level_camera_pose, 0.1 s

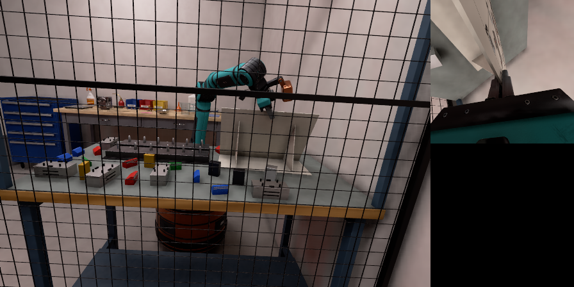R 255 97 922, 53 75 39, 7 -50 86, 3. Base. Camera 346, 1 25 97, 100 -6 0
R564524480553575539507450586003 B500500500

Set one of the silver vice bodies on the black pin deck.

R565523481556575534515450585000
